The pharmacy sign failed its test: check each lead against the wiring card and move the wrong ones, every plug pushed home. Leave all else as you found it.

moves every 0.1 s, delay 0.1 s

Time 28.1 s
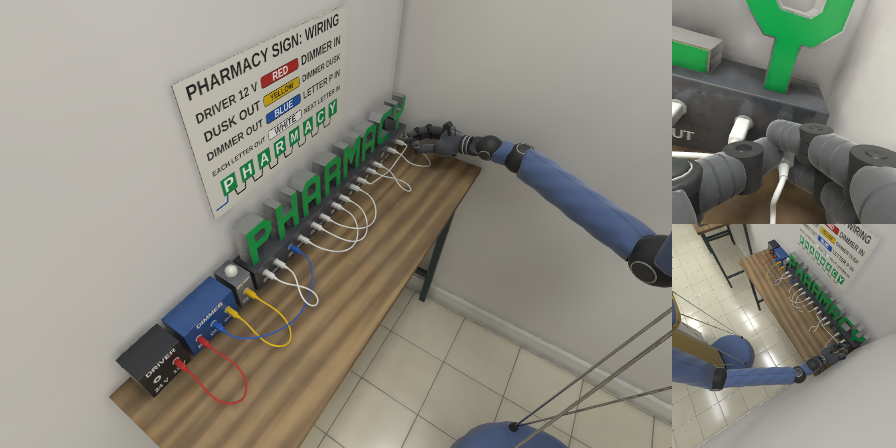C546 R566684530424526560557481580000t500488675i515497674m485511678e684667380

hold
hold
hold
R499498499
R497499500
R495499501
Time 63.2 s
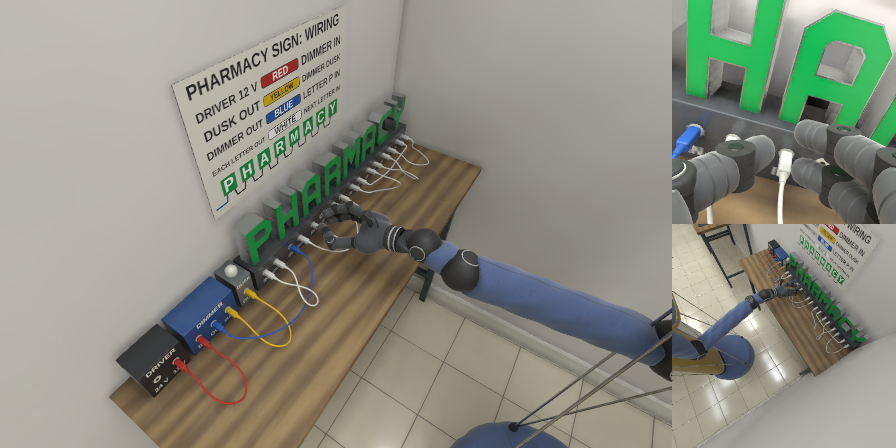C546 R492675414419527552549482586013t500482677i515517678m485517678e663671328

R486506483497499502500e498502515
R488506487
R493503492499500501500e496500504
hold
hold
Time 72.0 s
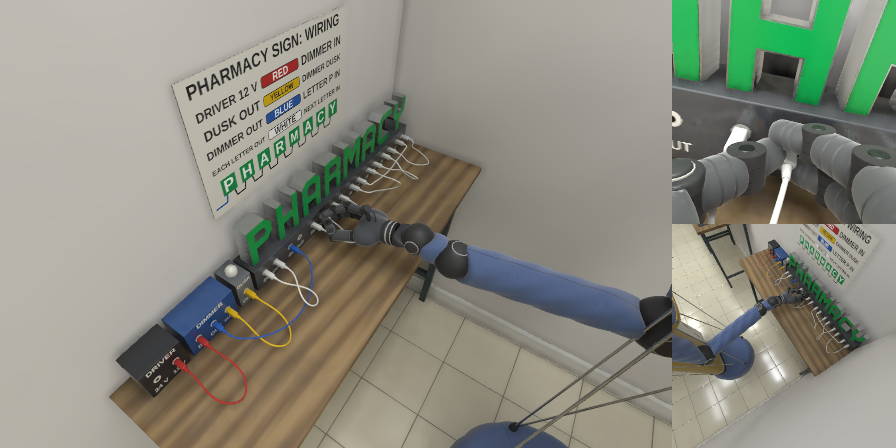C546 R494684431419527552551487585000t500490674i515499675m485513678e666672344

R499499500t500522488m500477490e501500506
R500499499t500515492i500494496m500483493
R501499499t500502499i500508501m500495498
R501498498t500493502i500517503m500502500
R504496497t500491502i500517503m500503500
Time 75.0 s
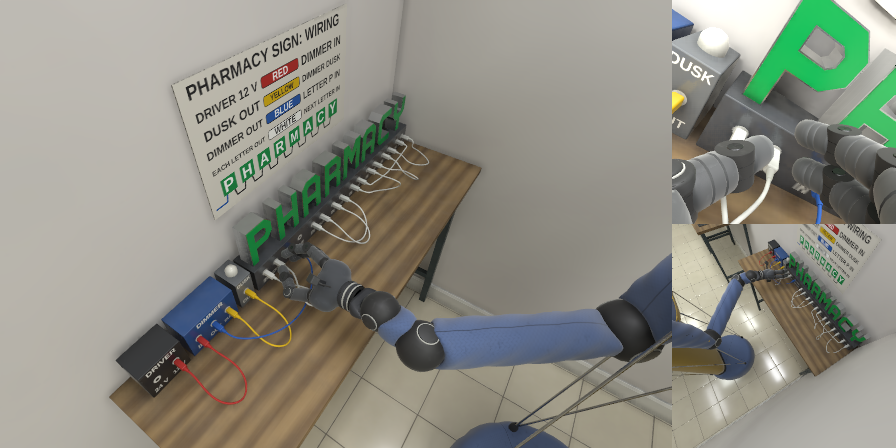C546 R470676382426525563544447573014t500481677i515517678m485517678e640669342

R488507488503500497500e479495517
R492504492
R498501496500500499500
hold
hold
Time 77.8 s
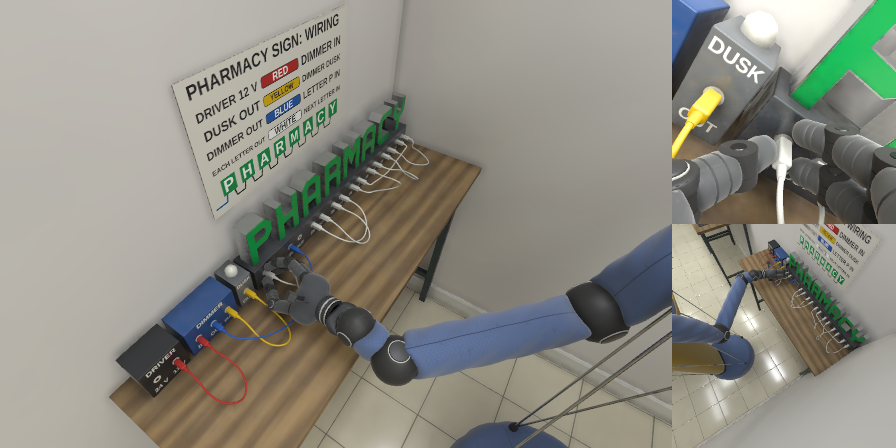C546 R461684382427525564542443571007t500484677i515513678m485513678e631667348

Ri500495500m500500499
Rt500501500i500499500m500499500
Rt500512495i500492496m500492496
Rt500522490i500485492m500483493
Rt500529485i500479489m500478489
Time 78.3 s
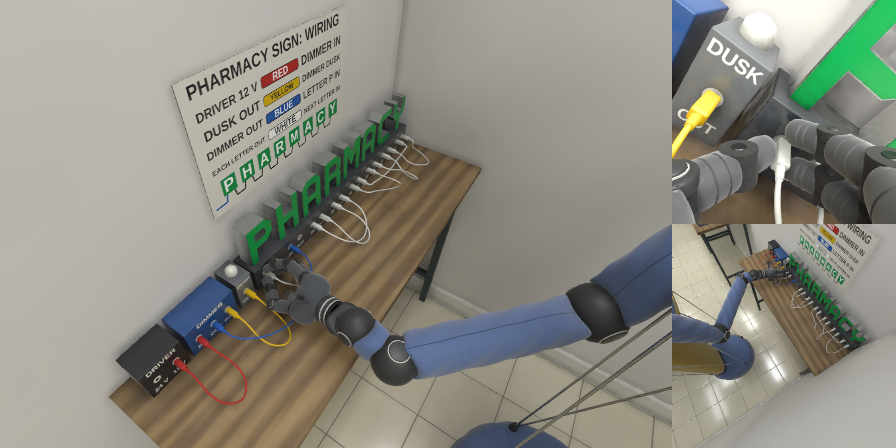C546 R461684382427525564543443571000t500486676i515504675m485511678e631666348

Rt500521490i500489495m500482492
Rt500514493i500498499m500485494
R501498499t500509496i500502502m500489496
R501498498
R502498497t500510496
R503498497
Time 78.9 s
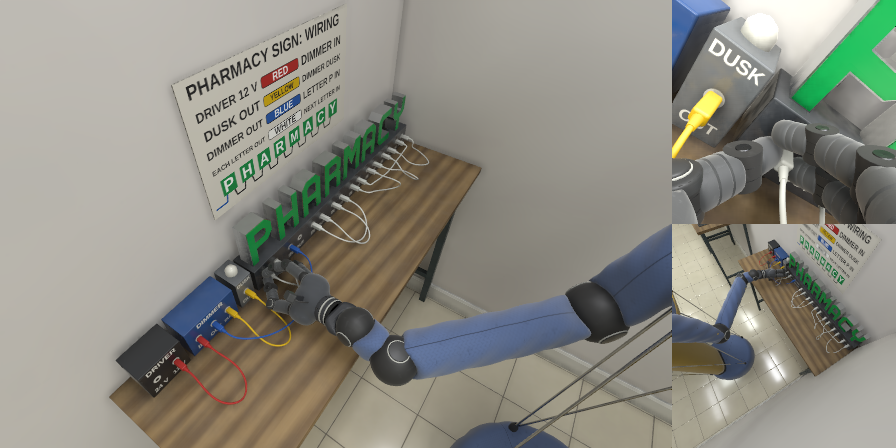C546 R461684382427525564543443571000t500487676i515501674m485512678e631667348

R504498497t500512495i500498499m500487495
R506498496t500515493i500496498m500484494
R507498495t500518491i500494497m500482492
R509498494t500521490i500492496m500479491
R509499494t500522488i500490495m500477489
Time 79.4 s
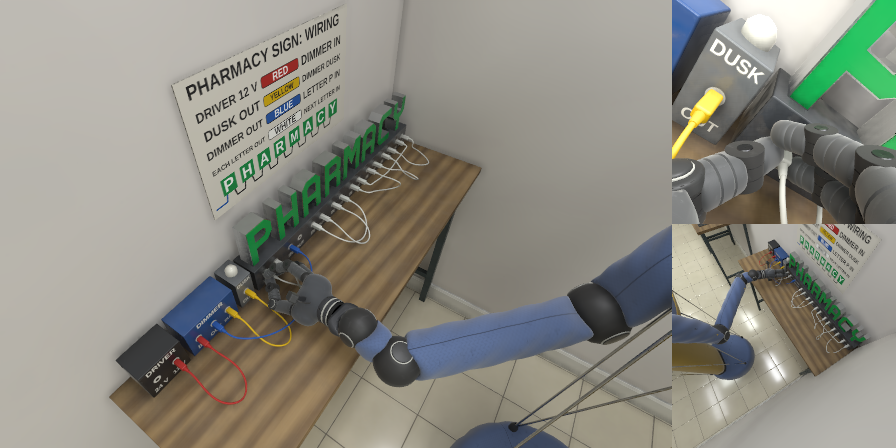C546 R463684381427525564542443571000t500489675i515500674m485512679e633667347

R507499494t500524487i500488494m500475488e503501501
R507499493i500488494
R504499495t500522489i500490495m500477489
R502499497t500516492i500494497m500481491
Rt500511495i500498500m500485494
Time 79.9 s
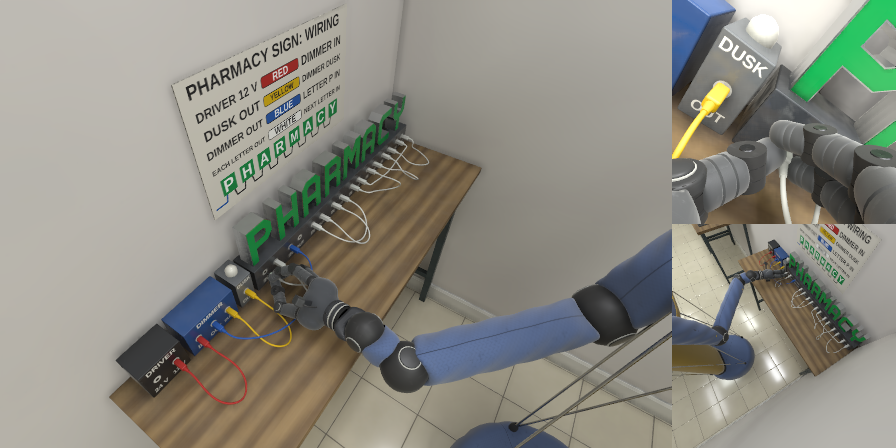C546 R465684378427525564543443571000t500490675i515499674m485512679e634668347

R500499499t500509496i500499500m500487494
hold
Rm500486494
hold
R501495499499500501500
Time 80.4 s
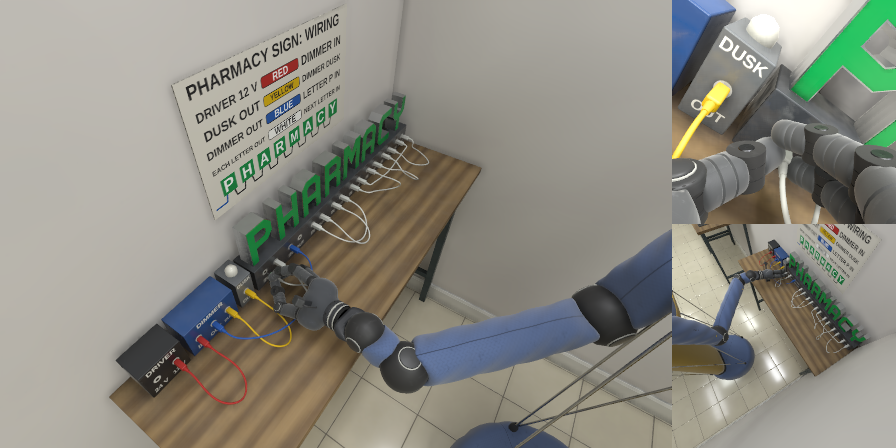C546 R465684379427525564543443571000t500489675i515500675m485512679e634668347

R501490500498500502500
R502487501498500502500
R503485501497500502500
R505486504496500503500
R508487507496500504500
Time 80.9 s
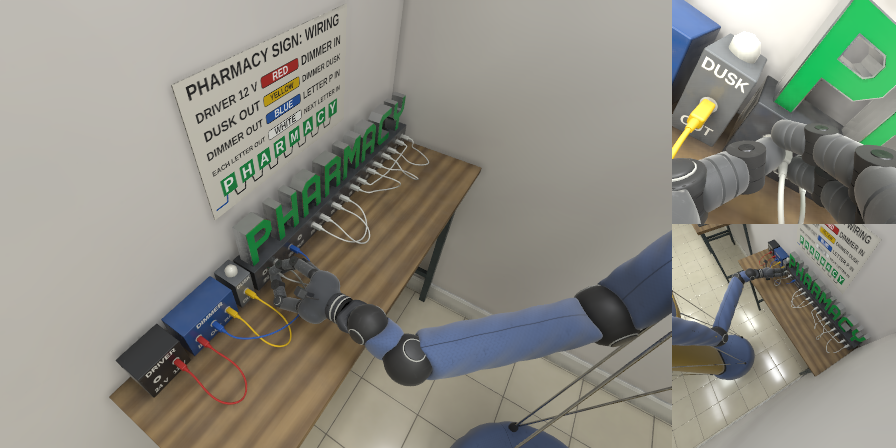C546 R467677380426526562545449574000t500489675i515500675m485512679e637668347

R511489510496500503500e512502512
R512491513496500503500
R512493516496500504500
R513496516496499504500
R513497515496499504500
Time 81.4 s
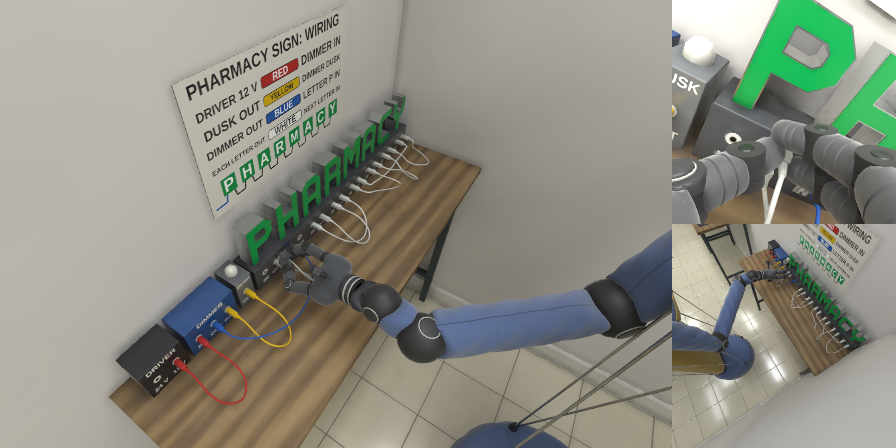C546 R473674388424526560547459578000t500489675i515500675m485512679e645670353

R515498516495500504500
R514498517495500504500e518502515
R512498518496500504500
R511500518496500504500
R512503517495499504500
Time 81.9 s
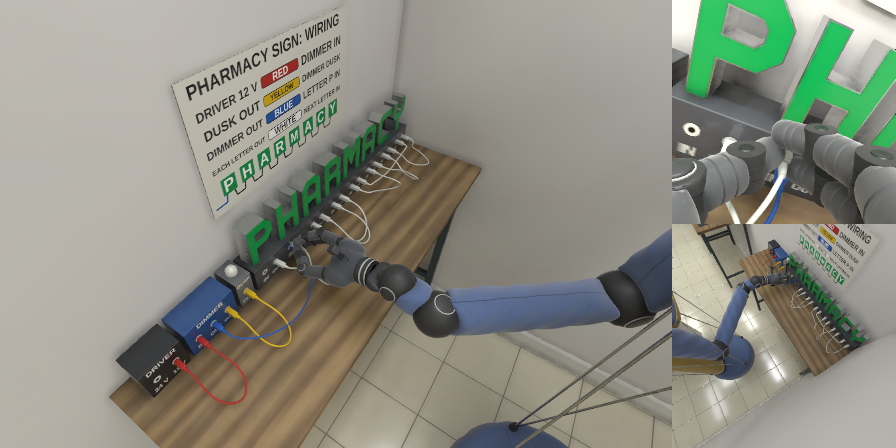C546 R480673398422526558550470581000t500489675i515500675m485512679e655671360

R511506515495499504500
R510506516496500504500t500510495
R507507514496500503500e512499514
R506509513496499503500
R503511510496499503500
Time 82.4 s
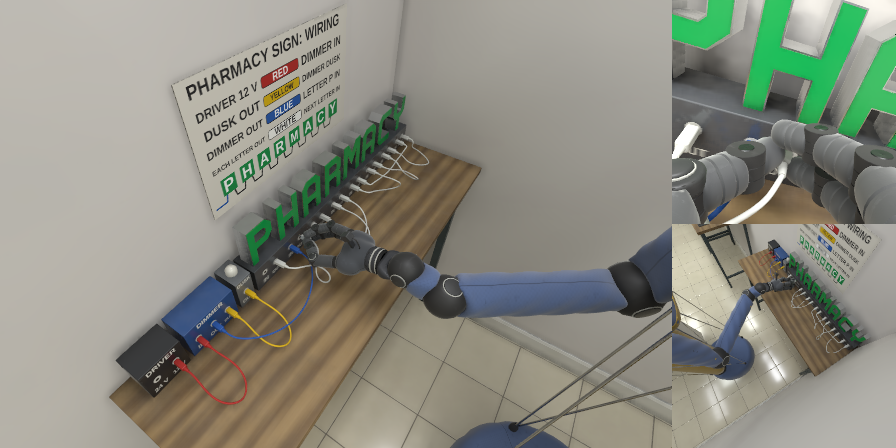C546 R484678407420526555551480584000t500489675i515500675m485512679e663670366

R501511507497500503500
R500510504497500502500
R499509502498499501500
R500504501499500501500
R500500499
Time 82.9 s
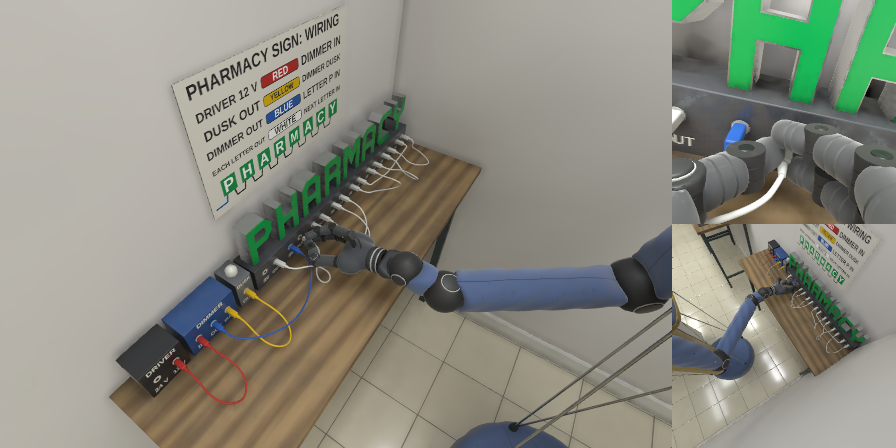C546 R484683409419525553551486585000t500489675i515500675m485512679e664670367

R500499498
hold
hold
R499499500
R497499500
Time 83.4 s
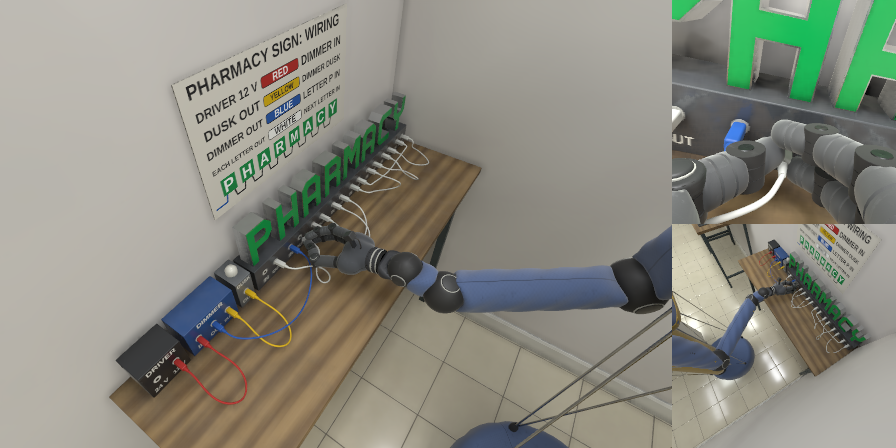C546 R484684409419525553551487585000t500489675i515500675m485512679e664670367

R496498501
R496498502t500513494i500496498m500484493
R495499502t500516492i500494497m500482492
R495499502t500519491i500492496m500480491
R494498502t500521489i500490495m500478490
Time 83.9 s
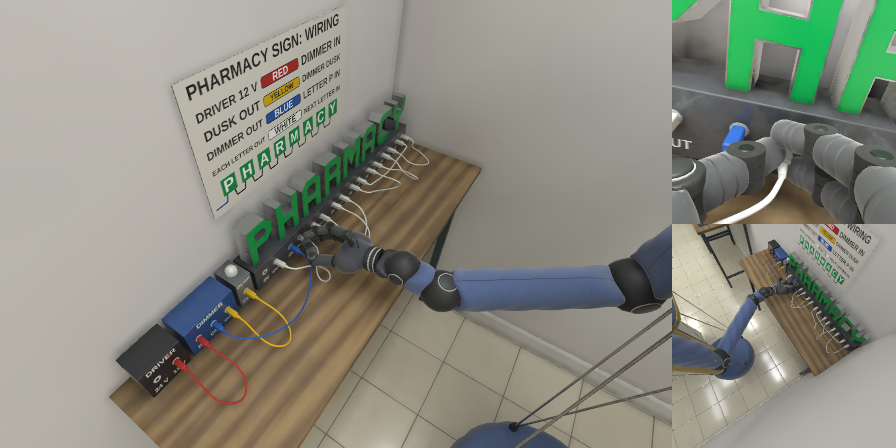C546 R483684410419525553551486585000t500490675i515500674m485512679e662670367

R493498503t500523488i500488494m500476489
R494498502t500524487i500488493m500474488
hold
hold
R498498500t500513494i500493497m500485494
R500498499t500501500i500499500m500498500
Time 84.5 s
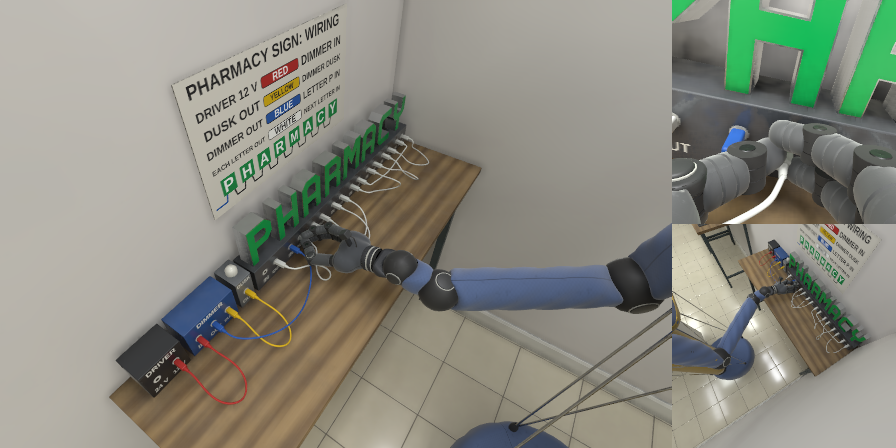C546 R482684410419526553551486585000t500490675i515499674m485512679e661670367

R500498499t500499500i500502500m500501500
R500497499t500498500i500503500m500502500
R501495499t500497499i500504500m500503499
R503493498t500494500i500510501m500504499
R506490496t500493501i500512503e505500504
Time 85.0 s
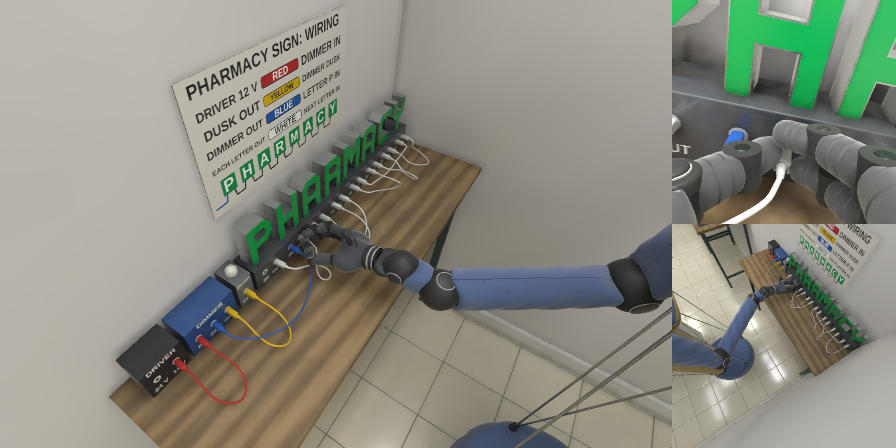C546 R482682410419525553551486585002t500485675i515504674m485516679e662670367

R508489494i500512503m500502499
R505492495t500499501
R502497498500500500500i500505502m500499500
R500499499
hold
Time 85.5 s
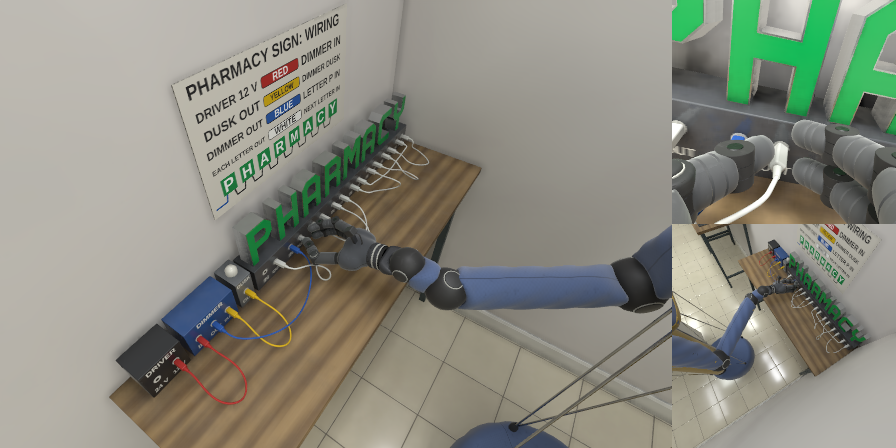C546 R484680409419525553551487585012t500482676i515516678m485517678e664670367

Ri500501500
R501495497503500498500
R501492495505500496500
R501491493507500495500
R500491491509501494500
R498491489509501493500
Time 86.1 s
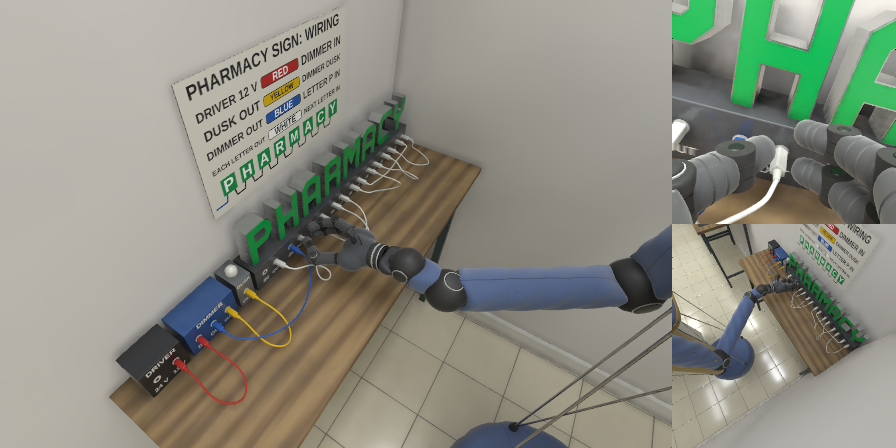C546 R485677407421526555550476583012t500482676i515517678m485517678e662671366

R496493487510501493500
R494496487510501493500e484499495
R493498487510501493500
R492500488510501493500
R492503489509501493500
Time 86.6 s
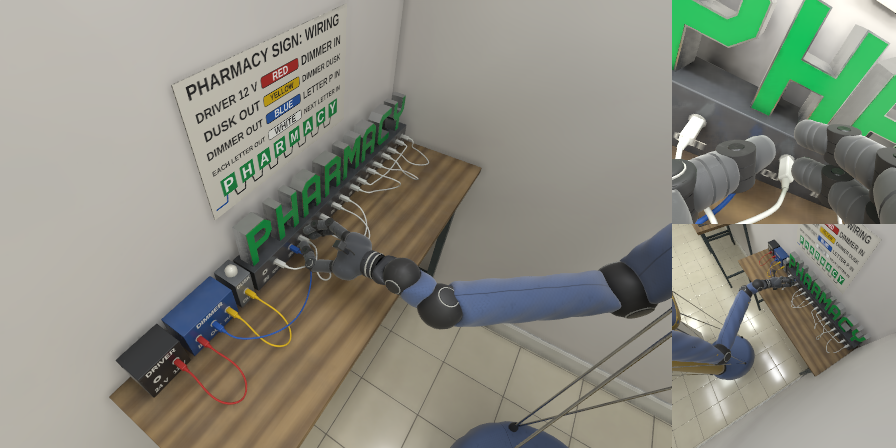C546 R482675401425525561546455576012t500482676i515517678m485517678e654670363

R492503493507500494500
R493504495506500495500
R497502497
hold
R500499499
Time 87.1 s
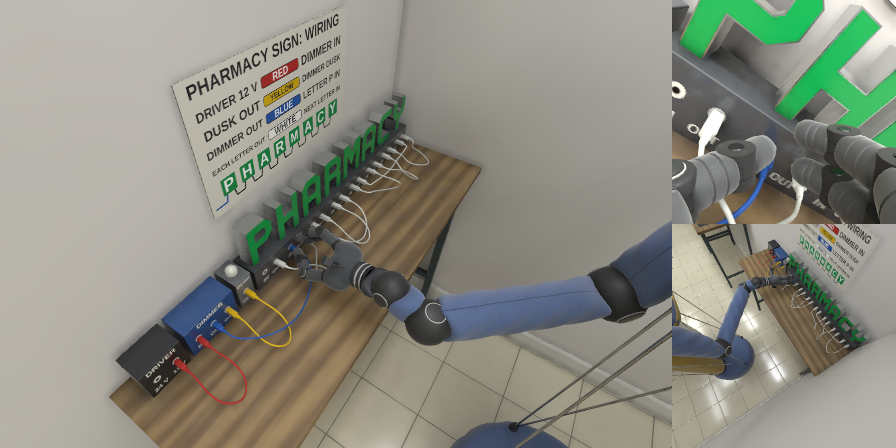C546 R479677399427525564543444571012t500482676i515517678m485517678e649670361

R500499499
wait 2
R500500499
R499502500
R499503500
R499504500
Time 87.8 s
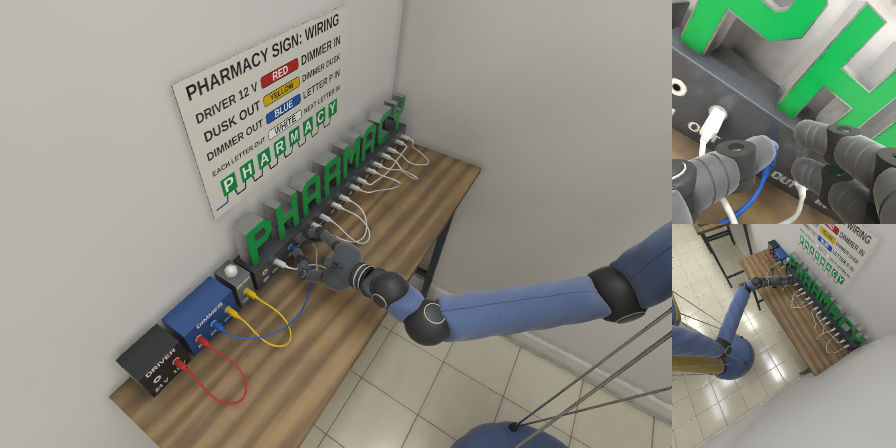C546 R478679399427525564543444571012t500482676i515517678m485517678e649670361

R499504500
R498504501
R498503501e496499505
R498503501
R497503502t500499500
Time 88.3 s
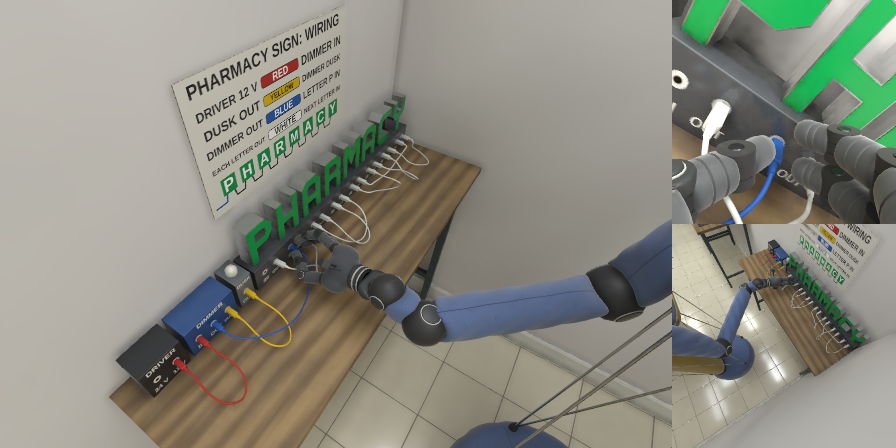C546 R477681400427525564543444571012t500482676i515517678m485517678e648670362

R497502501
R496502501
R496503501t500499501
R497503501
R498503501
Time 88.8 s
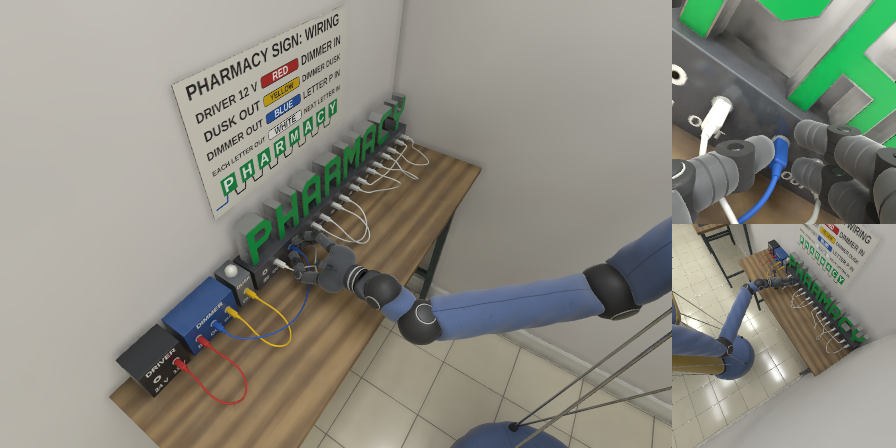C546 R476683401427525564543444571013t500481677i515517678m485517678e647669362

R498503501
hold
hold
R500499499t500502500m500498500
R499499499t500506500i500495500m500494500
R498498499
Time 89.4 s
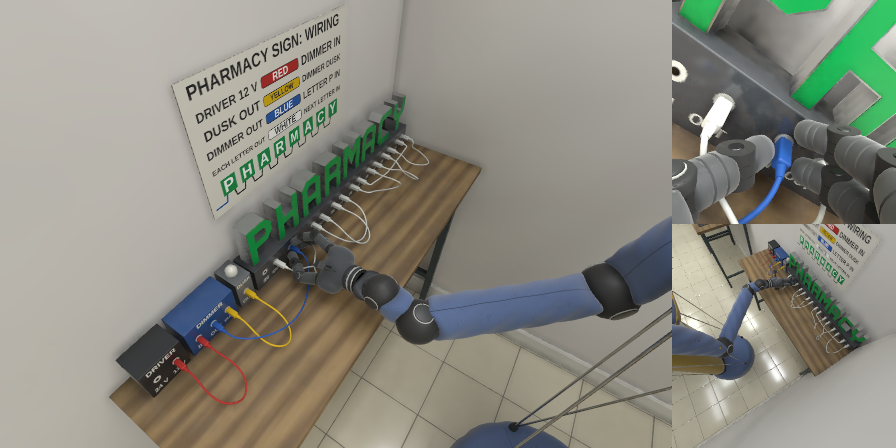C546 R475684402427525564543444571010t500483677i515516678m485515678e646669362

Rt500506499m500494499
Rt500500499i500495500m500499499
Ri500495500
Ri500495500
Ri500495500
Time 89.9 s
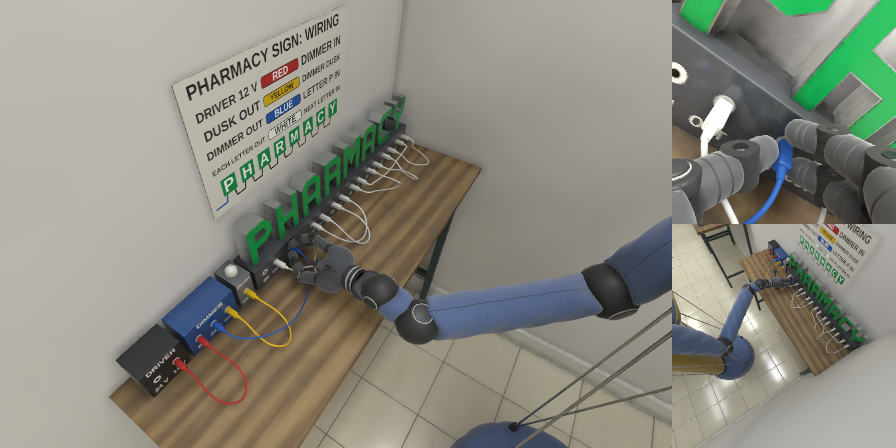C546 R475684402427525564543444571004t500484677i515508678m485513678e646669362

Ri500495500
Ri500499500
Rt500511496i500493497m500491497
Rt500521490i500486492m500483493
Rt500528485i500481489m500477489
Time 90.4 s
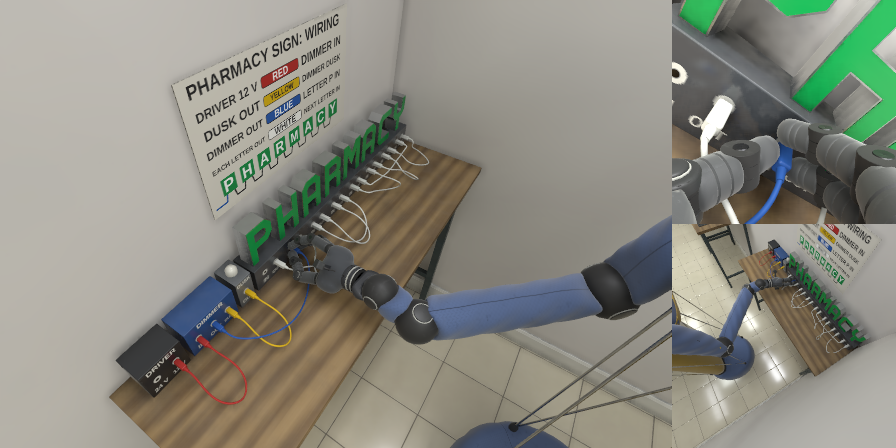C546 R474684402427525564542444571000t500487676i515501676m485513678e646669362

Rt500524487i500486492m500479490
Rt500517492i500492496m500483493
Rt500512495i500497499m500487495
Rt500510496i500498500m500489496
Ri500498499
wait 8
R499499500
R498499501
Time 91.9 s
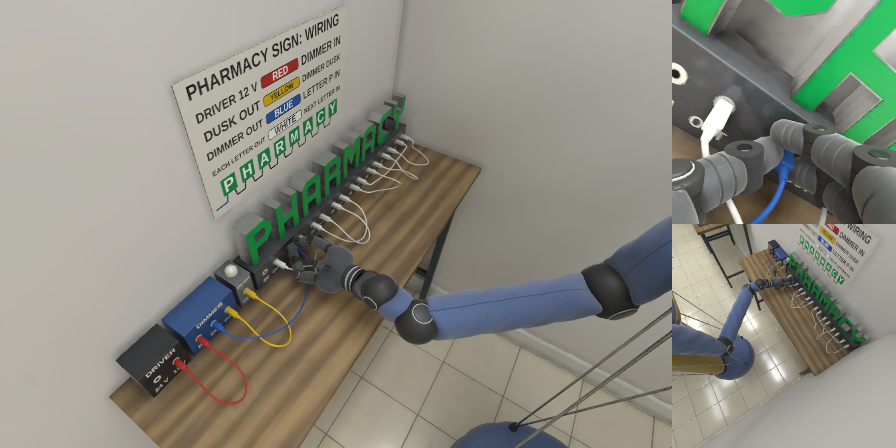C546 R474684402427525564543444571000t500488676i515500675m485513678e646669362

Rt500512495i500496498m500487495
R498498501t500515493i500493497m500485494
Rt500518492i500491496m500483493
Rt500520490i500490495m500481492
Rt500522488i500488493m500479490
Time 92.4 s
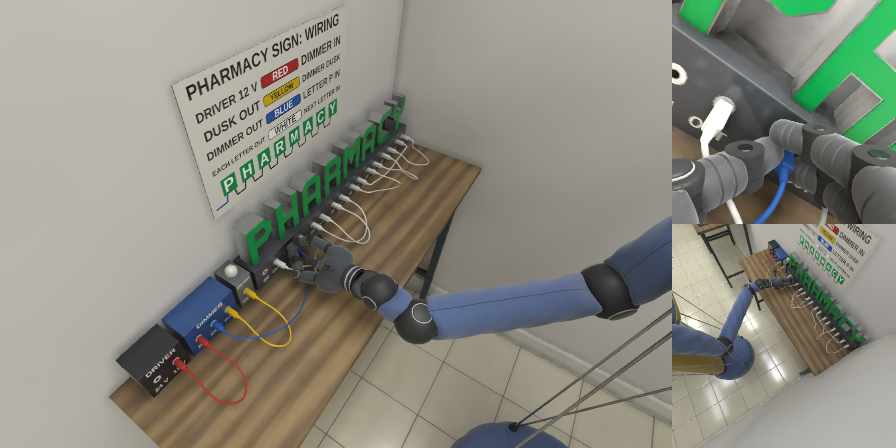C546 R474684402427525564542444571000t500489675i515499675m485513678e645669362

Rt500525486i500486492m500476489
R499498500
R501498499
R503498498
R504499497t500522488i500489494m500478490
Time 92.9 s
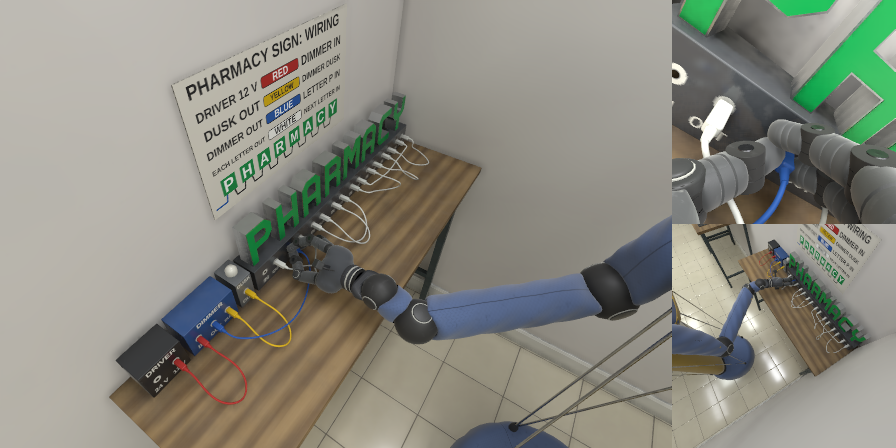C546 R474684402427525564542444571000t500489675i515498674m485513678e646669362

R506499496t500523488i500488494m500477490
R507498495t500524487i500487493m500476489
R508498494
R508498493t500525486
R507498493
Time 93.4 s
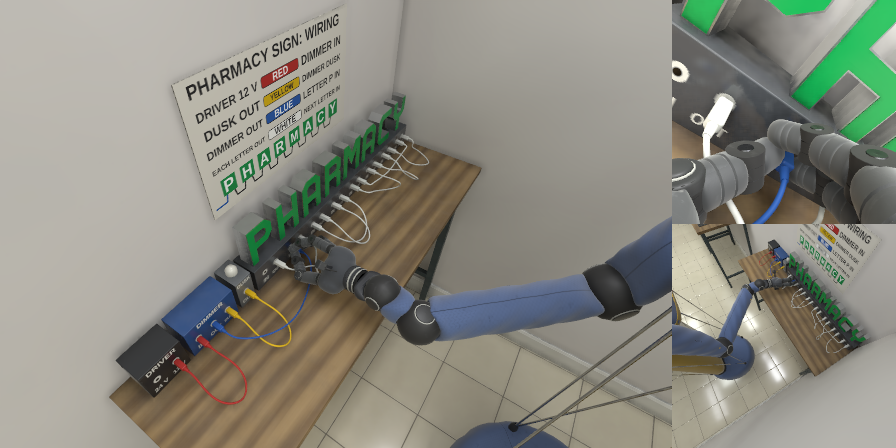C546 R476684401427525564543444571000t500489675i515498675m485513679e648670361

R504498495
R503500496t500520490i500490495m500480491e501500502
R504500497t500515493i500494497m500484493
R503499498t500510496i500498499m500488495
hold
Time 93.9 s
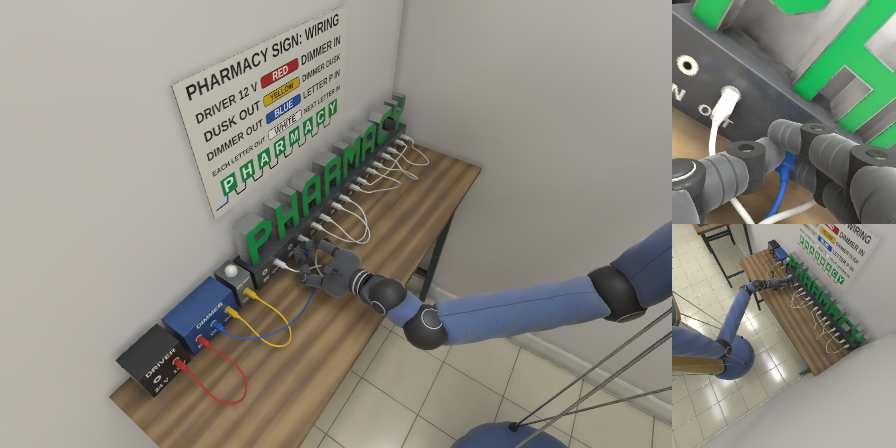C546 R479684399427525564543444571000t500489675i515498675m485513679e650670361

hold
R501495497
R501490496
R500487496
R500486495
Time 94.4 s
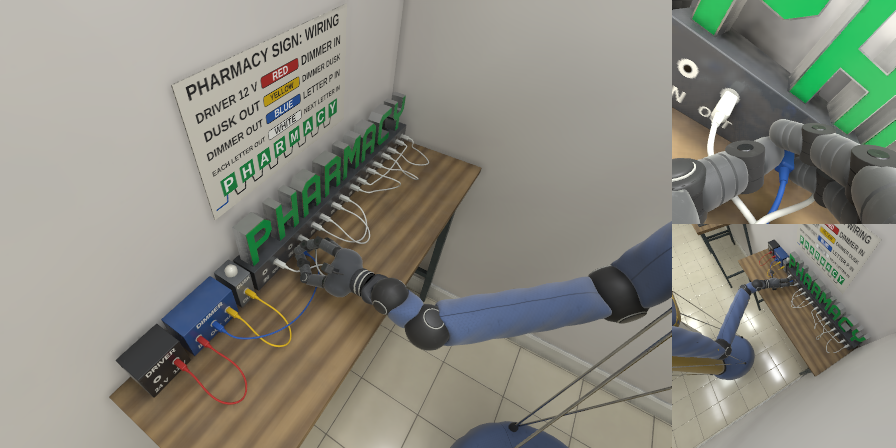C546 R479682398427525564543444571000t500488676i515499675m485513679e650670361

R498486492
R496486488
R494488485e489499494
R492491483
R489494482
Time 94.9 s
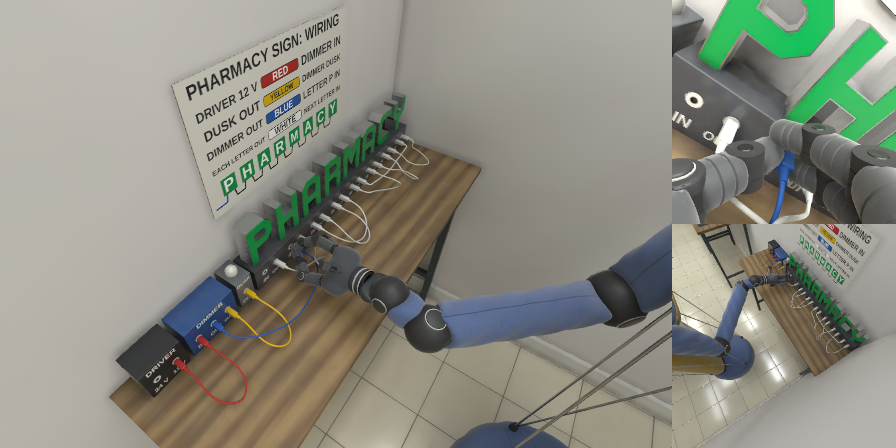C546 R477675393427525564543444571000t500489676i515499675m485513679e646670357

R488496481
R487498481
R487500482
R488502484e486497492
R489505484
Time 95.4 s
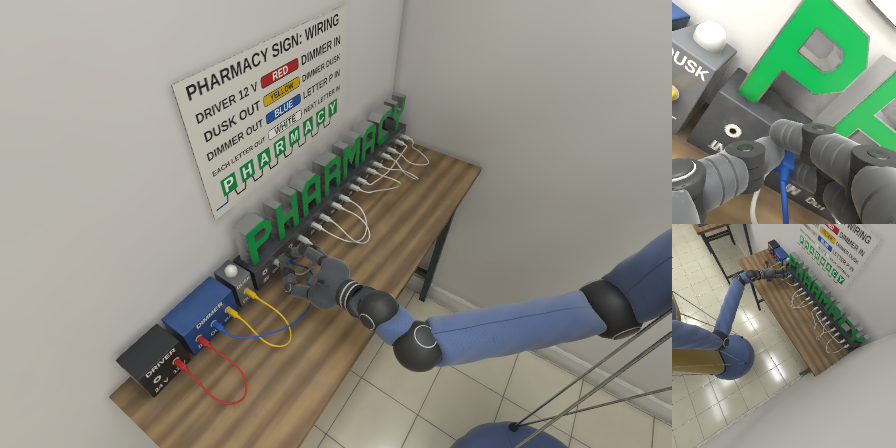C546 R470675384427525564543444571000t500489676i515499675m485514679e638669350

R491508486
R492511489
R494511493
R496512496
R496511498
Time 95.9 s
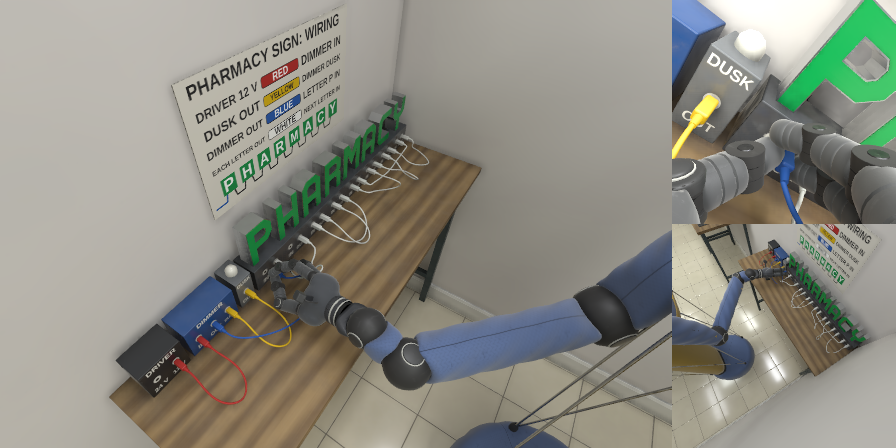C546 R466681378427525564543444571000t500489676i515499675m485514679e635668346

R497510500
R498505500
hold
hold
hold
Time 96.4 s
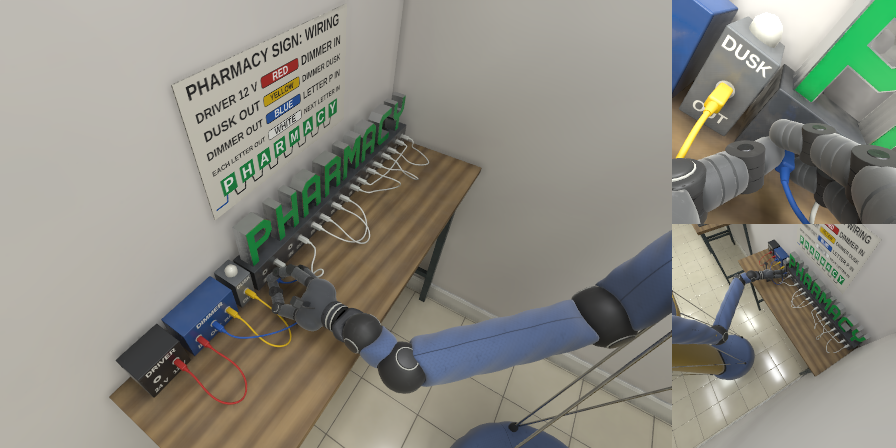C546 R464684379427525564543444571000t500489676i515499675m485514679e634667346

hold
hold
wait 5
R499498501
R498498502
R497498502e494498505
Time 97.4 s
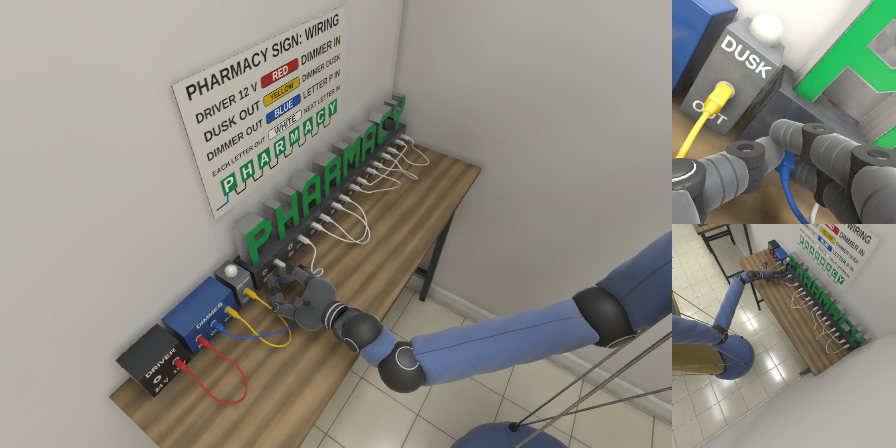C546 R464684379427525564543444571000t500489676i515499675m485514679e634667346

R497499501
R497499501
R497499501
R497499501
R497499501t500512495i500496498m500486495
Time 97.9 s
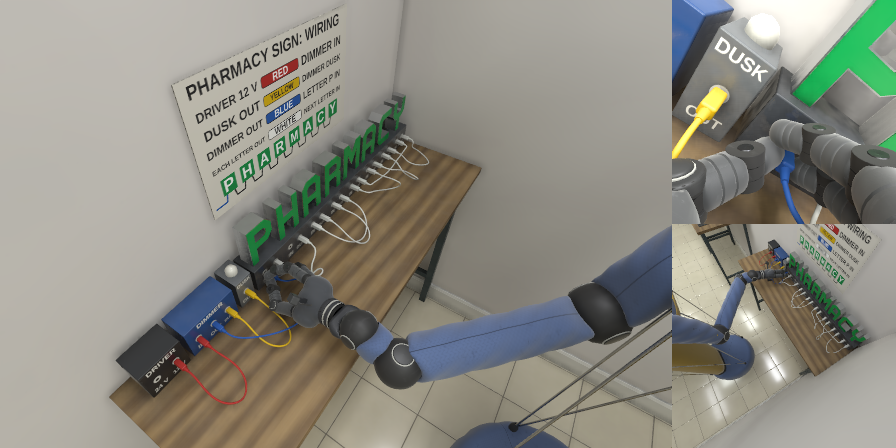C546 R462684380427525564543444571000t500489676i515499675m485514679e632667348

R496499501t500515493i500493497m500484493
R496499502t500518491i500491495m500481492
R495499502t500520490i500489494m500479491
R495499502501500500500t500522488i500487493m500477490
R495498502t500524486i500486492m500475488
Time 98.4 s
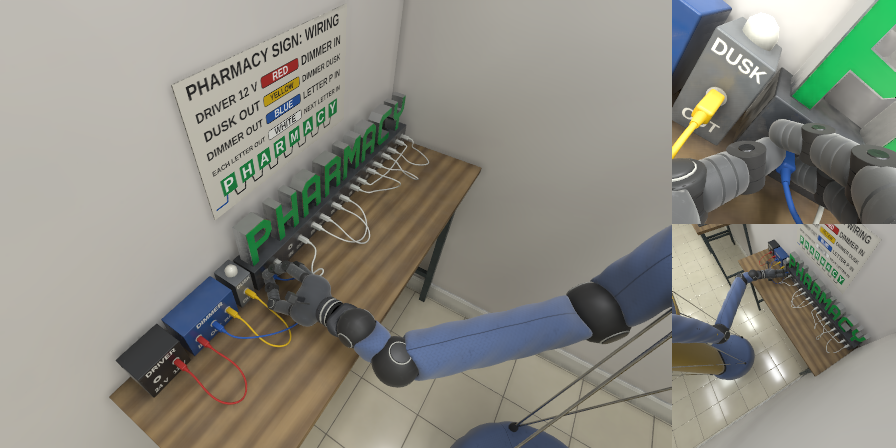C546 R461684381427525564543444571000t500490675i515499675m485513679e631666348

hold
Rt500524487i500486492
hold
hold
R497498502
R496498502
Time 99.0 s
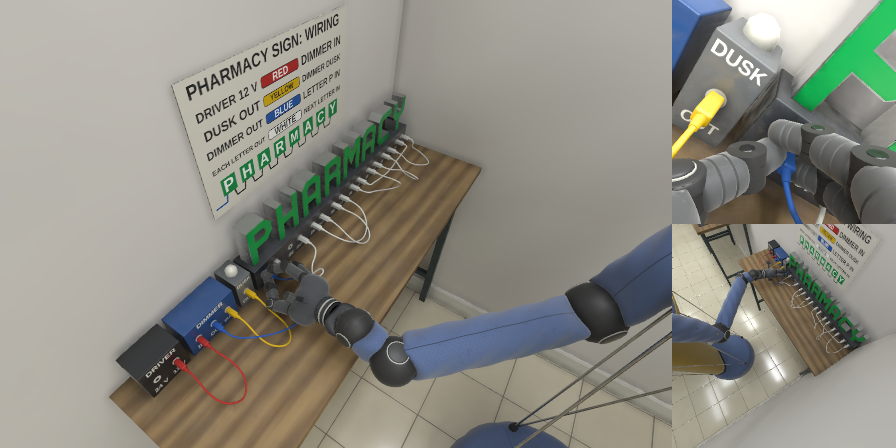C546 R461684381427525564543443570000t500490675i515498675m485513678e630666348

R496498502
R496498503
hold
hold
R498498500t500522488i500488493m500477489
R501498499t500513494i500498498m500485494
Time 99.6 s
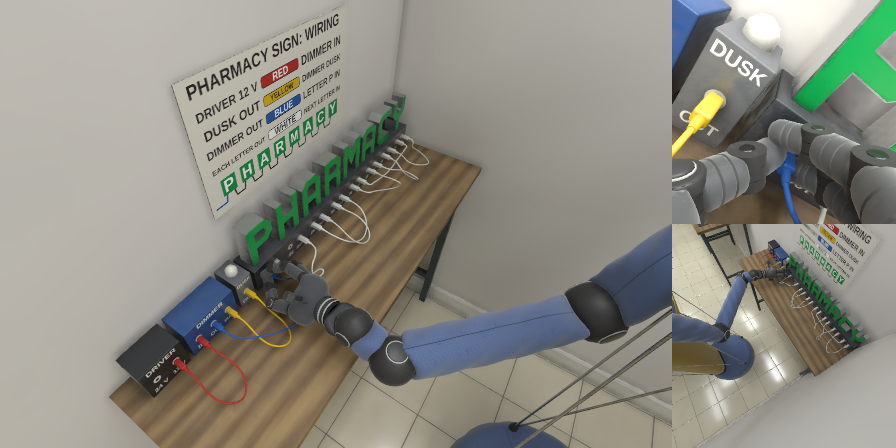C546 R460684382427525564542443571000t500490675i515498675m485513678e630666348

R501497499t500499500i500512502m500497498
R501497498t500492502i500518504m500503500
R504495496t500491501i500517503m500503499
R507494494t500492502m500503500
R508491493t500494501m500502499
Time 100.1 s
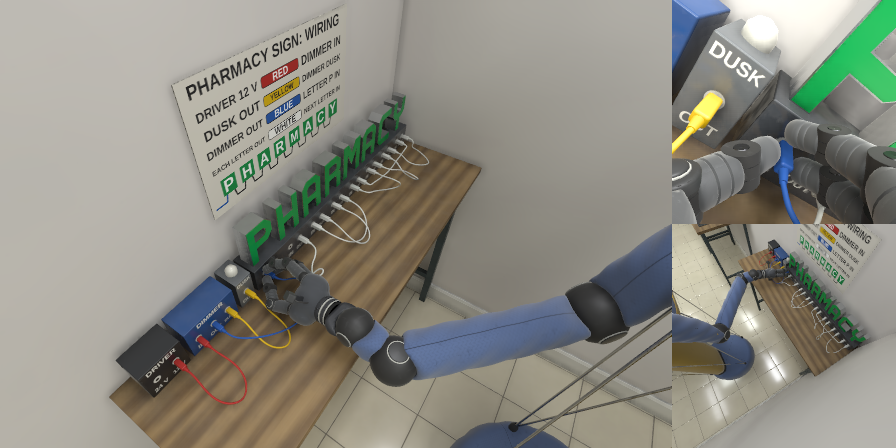C546 R462683381427525564543443570010t500483676i515514678m485516678e632667347

R507489493m500501500
Rt500499500
R501497498t500502499
Rm500499500
hold
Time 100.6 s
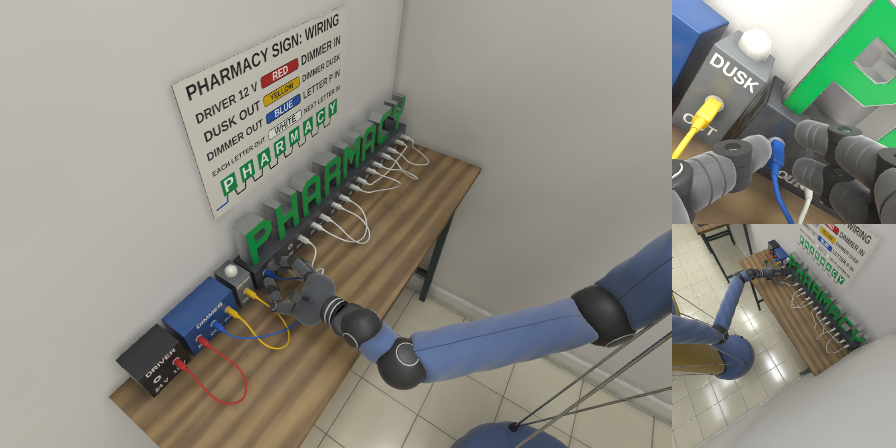C546 R464680379427525564543443570015t500480676i515517678m485517678e633667346

R501498499
R504492501499500501500t500501500e502501505
R509486503497500502500
R513485508497500503500
R516486514497500503500
R518489519496500503500e519503516
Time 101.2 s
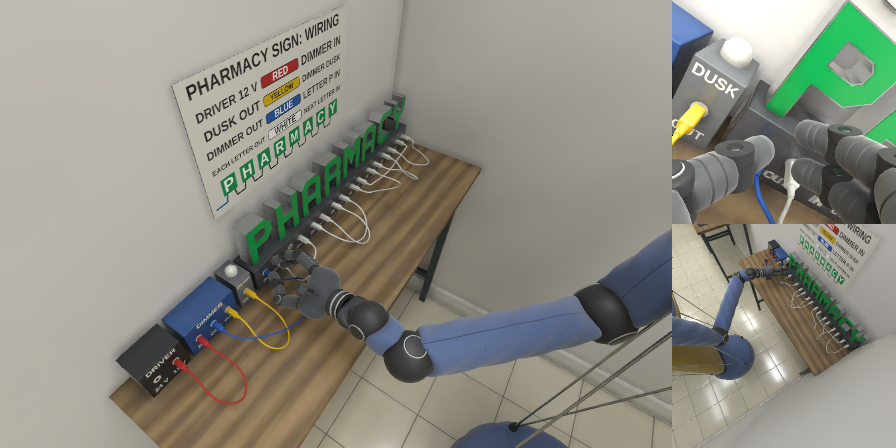C546 R468675382426525563544447573013t500481676i515517678m485517678e639669350

R518491522495500504500
R519494525495500504500
R520497526495500504500e524503520
R519499526496500504500
R518501525496500504500
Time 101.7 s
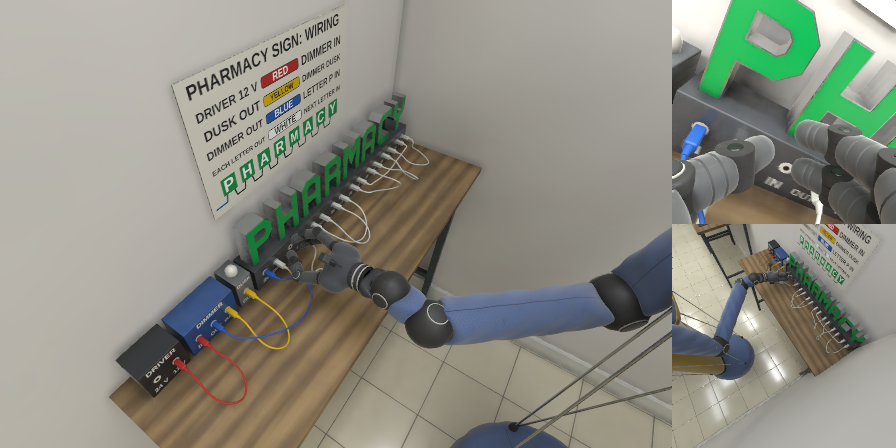C546 R478672396425526560547458577013t500481676i515517678m485517678e652670360

R515503523496500504500
R512506521496500504500e517500517
R509508517497500503500
R505509512497500502500
R503506506
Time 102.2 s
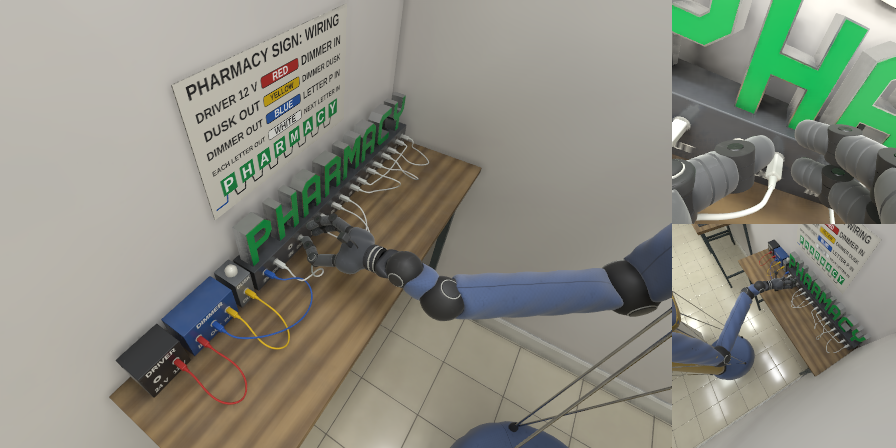C546 R485676408423526559550467580013t500481676i515517678m485517678e660670366

hold
hold
hold
hold
R498500499
R497502499
